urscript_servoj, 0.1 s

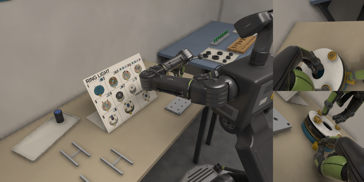R joints 52 57 -81 132 15 -47 58, 414 -95 842, 26 19 -95, 77 54 32, 0, tips 33 78 94, 29 110 121, 5 40 64, -10 38 59, -22 38 55. L joints 81 24 -81 109 50 -81 66, 479 -8 933, 0 -1 -100, -95 32 0, 37, tips 15 -21 125, 23 -72 125, 6 -73 125, -10 -40 66, -21 -39 59. Torso joints 378. Base. Camera -379 850 1614, 71 -44 -55, -54 -84 -2
servoj([0.9117, 0.9984, -1.4106, 2.2974, 0.2604, -0.8222, 1.0185]) # right
rq_move(255) # right
set_thumb([0.033, 0.078, 0.094]) # right
set_index([0.029, 0.110, 0.121]) # right
set_middle([0.005, 0.040, 0.064]) # right
set_ring([-0.010, 0.038, 0.059]) # right
set_little([-0.022, 0.038, 0.055]) # right
servoj([1.4148, 0.4138, -1.4199, 1.9057, 0.8750, -1.4220, 1.1546]) # left
rq_move(158) # left
set_thumb([0.015, -0.021, 0.125]) # left
set_index([0.023, -0.072, 0.125]) # left
set_middle([0.006, -0.073, 0.125]) # left
set_ring([-0.010, -0.040, 0.066]) # left
set_little([-0.021, -0.039, 0.059]) # left
set_torso([0.378])
set_base([0.000, 0.000, 0.0000])

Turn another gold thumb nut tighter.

servoj([0.9116, 0.9879, -1.4261, 2.2823, 0.2759, -0.8307, 1.0036]) # right
set_thumb([0.033, 0.078, 0.095]) # right
set_index([0.028, 0.095, 0.125]) # right
servoj([1.4159, 0.3944, -1.4338, 1.9342, 0.8341, -1.5343, 1.3267]) # left
rq_move(157) # left
set_index([0.024, -0.073, 0.125]) # left
set_middle([0.006, -0.074, 0.125]) # left
set_little([-0.022, -0.039, 0.058]) # left
set_torso([0.380])
set_base([0.000, 0.000, -0.0002])
